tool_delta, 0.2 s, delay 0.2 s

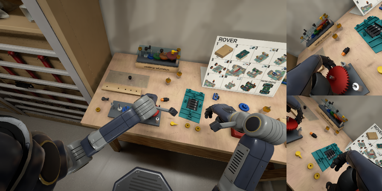R 290 541 240, 0 100 0, -5 0 100, 36, tips 15 21 124, 24 72 126, 6 72 125, -10 40 66, -21 39 59. L 41 602 333, 0 100 0, -21 0 -98, 72, tips 15 -4 124, 24 -90 125, 5 -91 125, -10 -42 56, -22 -42 51. Base. Head 12 55. Camera 685, 0 82 57, 100 0 0

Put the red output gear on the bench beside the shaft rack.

R500500500t500499500i500500500r500500500l500500500 L500499493500500500485t501477499i498511500m500511499r500500500l500500500 E500500
